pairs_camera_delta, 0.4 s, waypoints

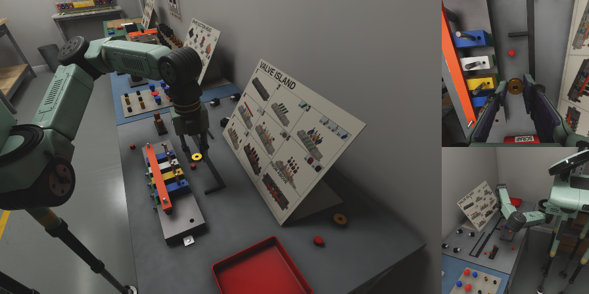R -68 21 623, 7 76 64, 95 -25 20, 29. Base. Camera 517, -6 -77 -64

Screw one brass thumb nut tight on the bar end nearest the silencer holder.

position x=-83 y=-60 z=+2 rotation rx=-1.7 ry=-16.6 rz=-13.7 grip=-2 | base forward=+0 left=+0 turn_left=+0.0
